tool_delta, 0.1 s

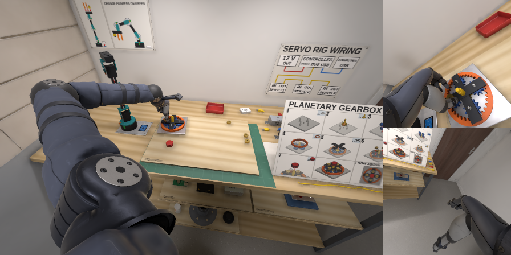R 534 280 -216, 0 100 0, 79 0 62, 96, tips 15 -12 123, 21 106 124, 4 106 125, -13 107 122, -28 104 102. L -136 489 676, 1 100 0, -4 0 -100, 18, tips 23 -23 125, 15 -68 125, 6 -43 75, -10 -41 66, -21 -39 60. Base. Head 52 40. Camera 547, 0 64 77, 100 0 0

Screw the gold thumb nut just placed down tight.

R501500499500500500500 L493499501500499500486t484495498i500500500m500500500r500500499l499500500
